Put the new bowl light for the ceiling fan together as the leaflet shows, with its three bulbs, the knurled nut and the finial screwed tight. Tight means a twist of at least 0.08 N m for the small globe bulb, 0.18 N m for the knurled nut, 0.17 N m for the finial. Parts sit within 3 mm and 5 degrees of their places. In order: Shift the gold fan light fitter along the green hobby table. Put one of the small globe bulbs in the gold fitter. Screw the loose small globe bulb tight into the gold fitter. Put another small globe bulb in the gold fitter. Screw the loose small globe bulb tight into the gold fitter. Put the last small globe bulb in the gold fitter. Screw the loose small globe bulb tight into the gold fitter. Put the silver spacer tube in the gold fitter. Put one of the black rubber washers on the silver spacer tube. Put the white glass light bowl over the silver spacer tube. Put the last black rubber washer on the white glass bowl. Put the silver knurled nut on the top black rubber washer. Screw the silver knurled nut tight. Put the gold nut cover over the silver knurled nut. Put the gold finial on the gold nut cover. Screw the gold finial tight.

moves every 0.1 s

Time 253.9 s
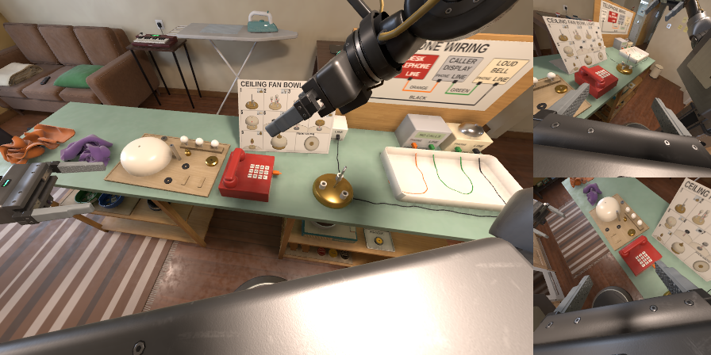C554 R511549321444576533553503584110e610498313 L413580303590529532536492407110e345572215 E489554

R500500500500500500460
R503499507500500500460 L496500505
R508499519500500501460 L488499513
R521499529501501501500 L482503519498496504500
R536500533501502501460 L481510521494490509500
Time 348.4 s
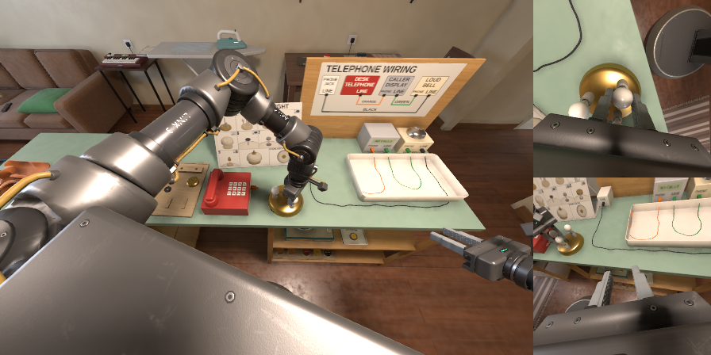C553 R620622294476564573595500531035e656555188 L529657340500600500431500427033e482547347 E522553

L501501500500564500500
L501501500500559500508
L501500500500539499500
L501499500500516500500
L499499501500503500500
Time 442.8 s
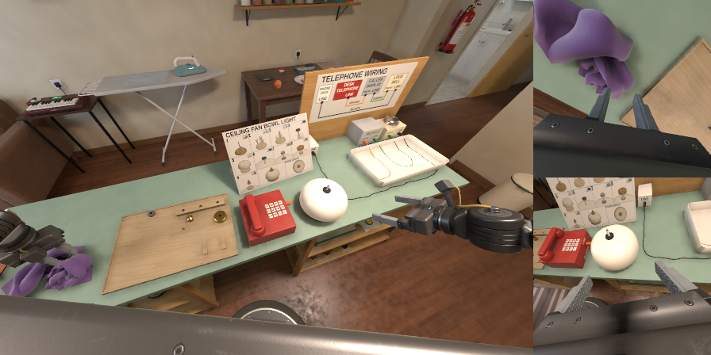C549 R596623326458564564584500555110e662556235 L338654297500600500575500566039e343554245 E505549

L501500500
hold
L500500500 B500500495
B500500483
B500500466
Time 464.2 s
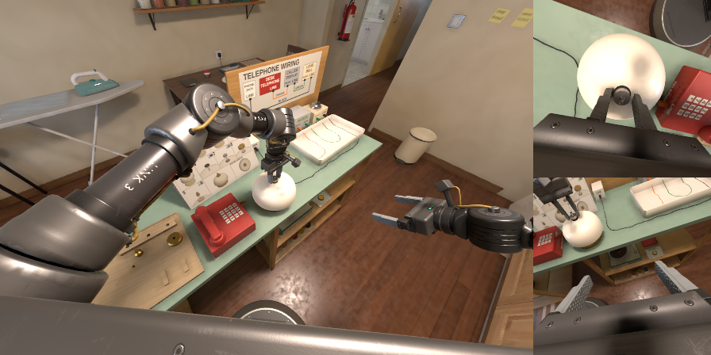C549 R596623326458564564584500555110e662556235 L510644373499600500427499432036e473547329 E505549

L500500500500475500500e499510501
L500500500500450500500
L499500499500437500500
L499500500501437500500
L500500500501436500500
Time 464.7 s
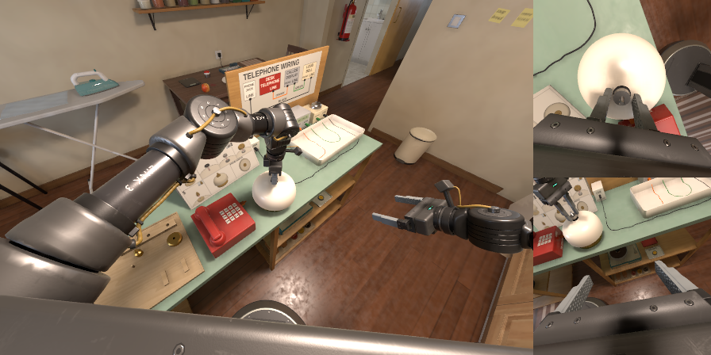C549 R596623326458564564584500555110e662556235 L510644373499600500506500400036e472553329 E505549

L500500500501437500500
L500500499500438500500
L499500500500436500500e501505500
L500500500500437501500e503500498
Re500501500 L500500500501437501500e502498499
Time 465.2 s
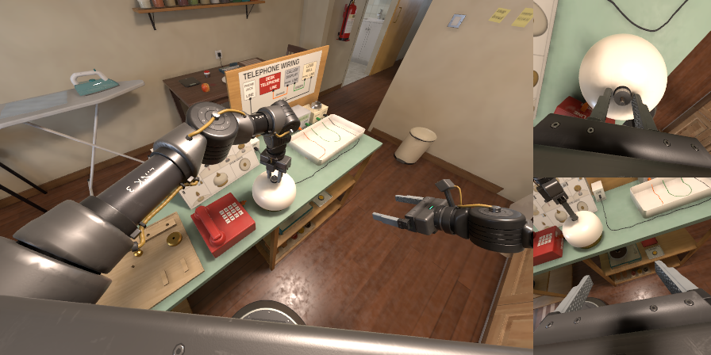C549 R596622326458564564584500555110e662555235 L510643373499600499592501460036e472556329 E505549

L500500499501436500500e499500501
L499499500501436500500e498498500
L499501499500437500500e501501500
L500500500500437500500e501500500
L501499500501436500500e499499500
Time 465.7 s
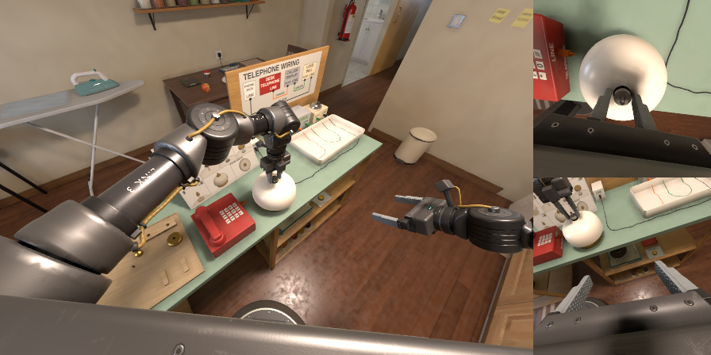C549 R596623326458564564584500555110e662556235 L510644373499600500583501555036e472557329 E505549

L500500500501436500500e499500501
L500500500500437500500e502499500
L499500500500436500500
L500500500500437500500e501502500
L499500499500436500500e498499501
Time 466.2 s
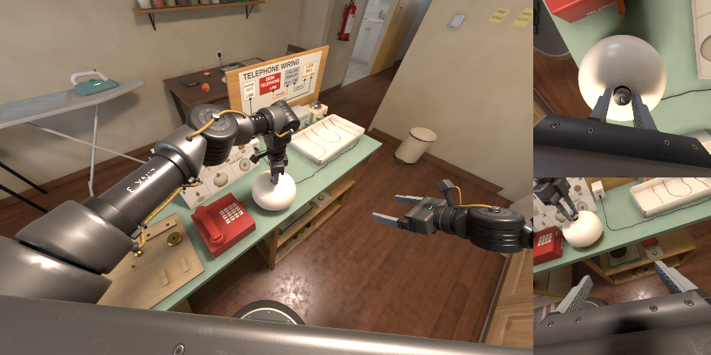C549 R596623326458564564584500555110e662556235 L510644373499600500487500599036e472558329 E505549

L500500500501436501500e501498499
L500499500501437501500e502499499
L500500499500437500500e500500499
L499499500500436499496
L499501500501437500500
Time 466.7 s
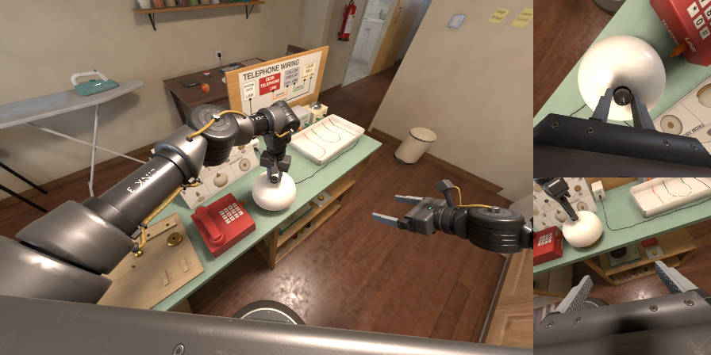C549 R596623326458564564584500555110e662556235 L510645373499600500402500521032e472558329 E505549

L499500500501440500496e501508500
L500500499500461500500
L500499500500485500496
L500501499500498500500
L500501499500500500496
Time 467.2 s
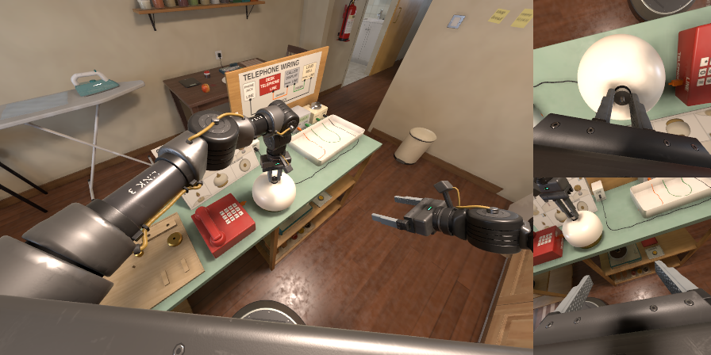C549 R596624326458564564584500555110e662556235 L510645373499600500403499476027e473561329 E505549

hold
L500500499500500500496
hold
hold
L500500499499525500500
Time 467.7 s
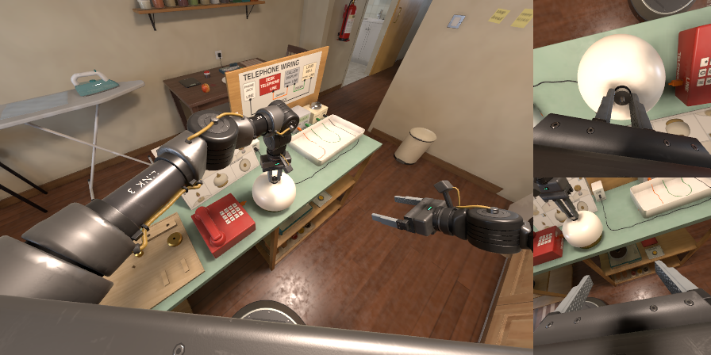C549 R596624326458564564584500555110e662556235 L510645373499600500403499477027e473560329 E505549

L500501499499550500500
L500501500499564500500
L500501500500563500500e495486502
L500500500500564500500
L500500500499564500500
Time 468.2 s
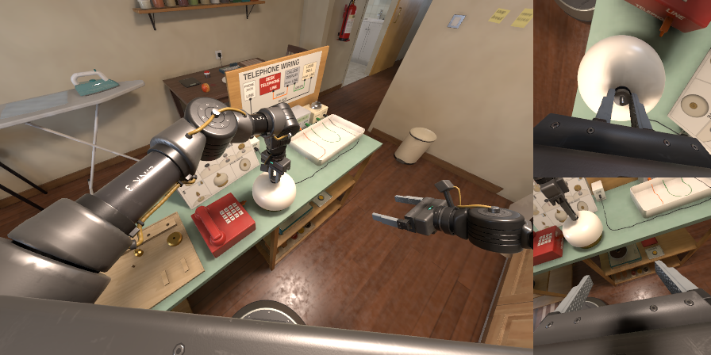C549 R596623326458564564584500555110e662556235 L510644373499600500434500575025e472554329 E505549

L501500500499564500505
L501500500500563500500e501495501
L501500500500564500500e500500499
L501500499499564500500e501501499
L501500499499564499500e499500501
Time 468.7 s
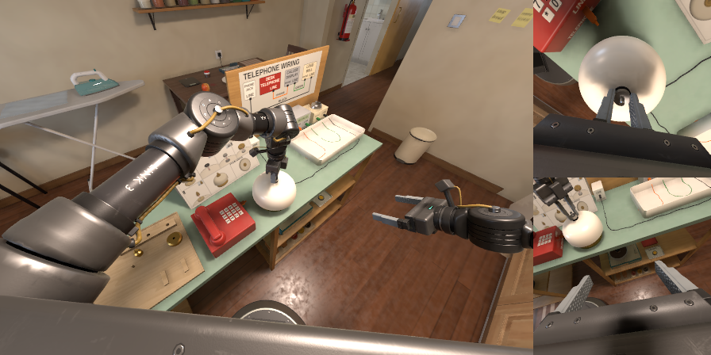C549 R596623326458564564584500555110e662556235 L510644373499600500529500596025e472552329 E505549

L501500499499563499500e499501501
L501500499499562500500e502500500
L501500499499564500500e502501498
L500500499499564500500e501500501
L500500499499564500500e500500499
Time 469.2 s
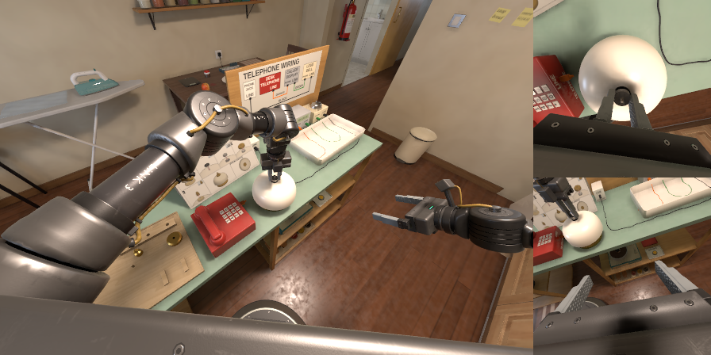C549 R596623326458564564584500555110e662556235 L510644373499600500600501507025e472552329 E505549

L500500499499563500500e501501501
L500500498499564500500e500502499
L500500499499563500500e501501500
L500500499499563500500e501501501
L499500499499563500500e500500500
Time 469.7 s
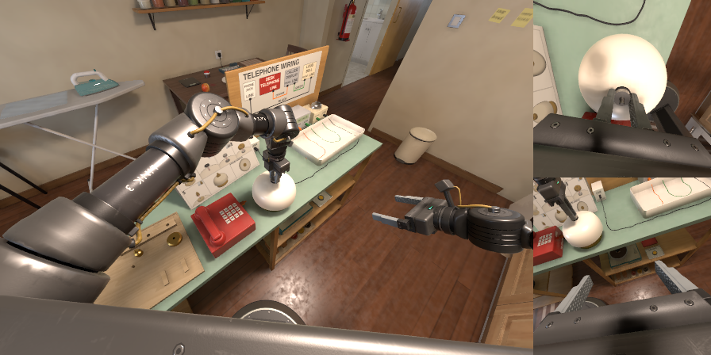C549 R596623326458564564584500555110e662556235 L510645373499600500551501414025e472552329 E505549

L499500499499564500500e499500499
L499500499499564500500e499500501
L499500499499563500500e499500501
L499500499499563500500
L499500500498559500515
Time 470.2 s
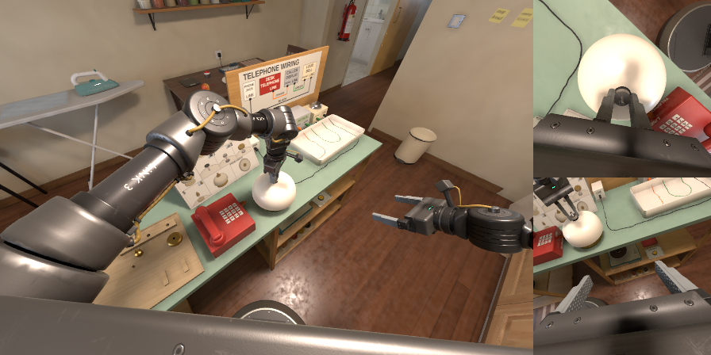C549 R596623326458564564584500555110e662556235 L510645373499600501455500411025e471551330 E505549

L499500500499539500511
L500499500499516500500
L500500500500503500500
hold
hold
hold
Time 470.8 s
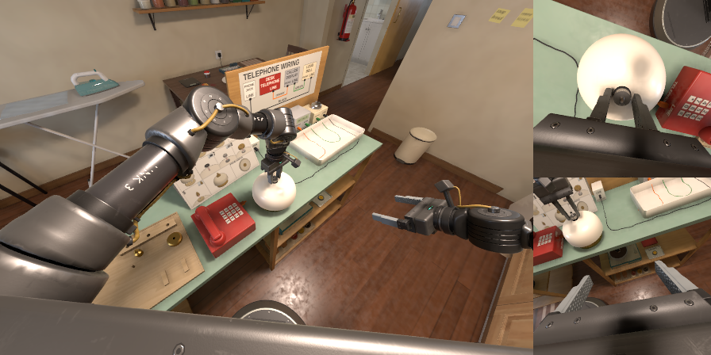C549 R596623326458564564584500555110e662556235 L510645373499600500427499432036e472549329 E505549

L500499500500475500500
L500500500500451500500
L500500500500437500500
L499500500501437501500
L499500500501436501500
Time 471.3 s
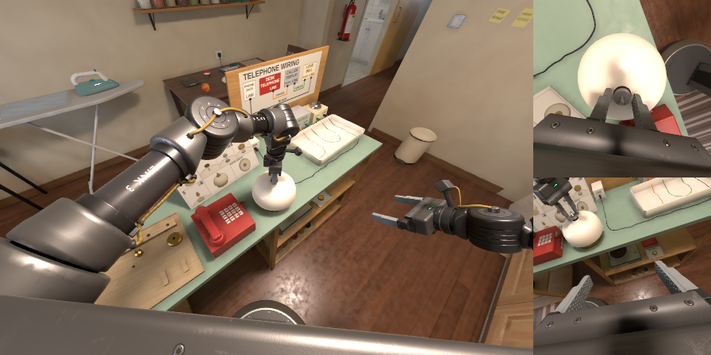C549 R596623326458564564584500555110e662556235 L510645373499600500505500400036e472554329 E505549

L500500499501436500500
L500500499500437500500
L499500500500438500500e501504499
L500500500501438500500e500499501
L500500500501437501500e500497499
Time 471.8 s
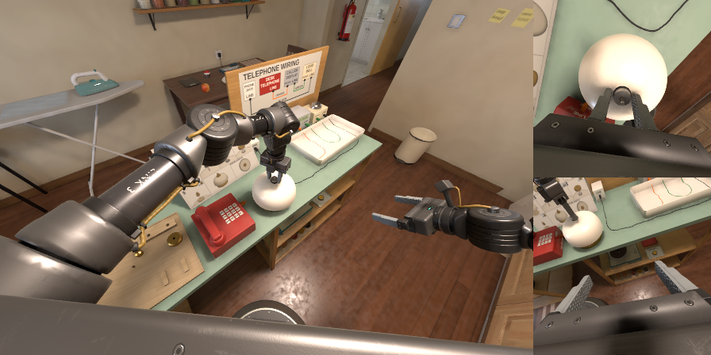C549 R596624326458564564584500555110e662556235 L510645373499600500592501461036e472558329 E505549

L500500499500437500500
L500500499500437500500e500501500
L499499500501436500500e499498501
L500500500501436501500e502498498
L499500500500436500500e501501501
